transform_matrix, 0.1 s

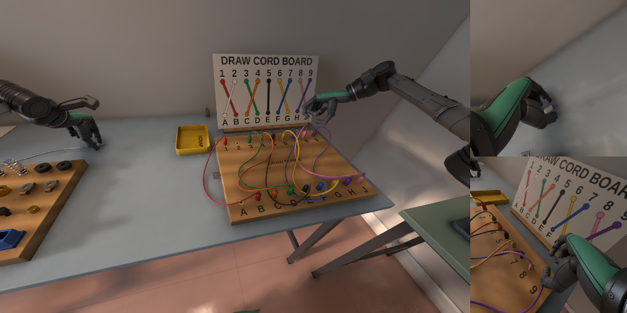R 659 -408 875, -14 33 -93, 87 48 4, 13, tips 17 27 106, 17 68 108, 6 43 74, -10 40 66, -21 39 60. L 699 335 815, 1 -1 -100, -99 -16 -1, 12, tips 15 -27 124, 15 -66 125, 6 -43 74, -10 -40 66, -21 -39 60. Base. Camera 214 -18 1164, 71 -18 -69, -19 -98 6
right matrix: -0.466 0.874 -0.140 0.659 0.810 0.485 0.331 -0.408 0.357 0.041 -0.933 0.875; gripper: 0.013; thumb: 0.017 0.027 0.106; index: 0.017 0.068 0.108; middle: 0.006 0.043 0.074; ring: -0.010 0.040 0.066; little: -0.021 0.039 0.060
left matrix: 0.163 -0.987 0.008 0.699 -0.987 -0.163 -0.009 0.335 0.010 -0.006 -1.000 0.815; gripper: 0.012; thumb: 0.015 -0.027 0.124; index: 0.015 -0.066 0.125; middle: 0.006 -0.043 0.074; ring: -0.010 -0.040 0.066; little: -0.021 -0.039 0.060
base: 0.000 0.000 0.000

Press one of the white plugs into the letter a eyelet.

right matrix: -0.466 0.873 -0.141 0.660 0.810 0.485 0.330 -0.407 0.357 0.040 -0.933 0.875; little: -0.021 0.039 0.059
left matrix: 0.163 -0.987 0.008 0.700 -0.987 -0.163 -0.008 0.336 0.009 -0.007 -1.000 0.813; gripper: 0.010; thumb: 0.015 -0.030 0.124; index: 0.015 -0.064 0.125; middle: 0.007 -0.043 0.075; little: -0.022 -0.040 0.059
